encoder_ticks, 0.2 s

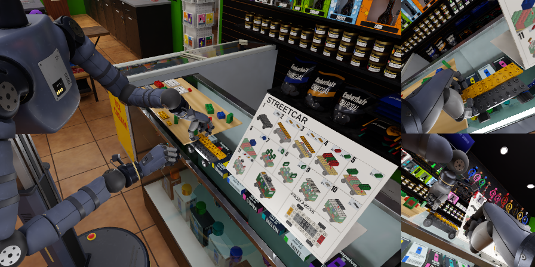R joints 2 35 -55 113 -90 -34 111, 455 -38 74, 78 38 -50, 45 21 87, 0, tips 21 44 80, 17 48 125, 6 43 74, -10 40 66, -22 39 60. L joints 28 18 -44 105 -2 -97 75, 538 120 37, 7 -9 -99, -85 -53 -1, 15, tips 17 -25 107, 18 -67 109, 6 -44 69, -10 -41 61, -21 -40 55. Torso joints 864. Base. Camera 511 -748 674, 2 82 -58, 100 -3 0
2072,2447,1426,3333,1023,1661,3311,0,21,44,80,17,48,125,6,43,74,-10,40,66,-22,39,60,2364,2255,1550,3242,2022,945,2904,15,17,-25,107,18,-67,109,6,-44,69,-10,-41,61,-21,-40,55,864,0,0,2048

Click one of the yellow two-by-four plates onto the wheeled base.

2109,2383,1414,3287,1044,1692,3276,0,21,45,80,17,47,124,6,43,74,-10,40,66,-22,39,60,2364,2256,1550,3242,2022,945,2904,11,18,-26,105,18,-63,107,6,-44,69,-10,-41,61,-21,-40,55,864,0,0,2048
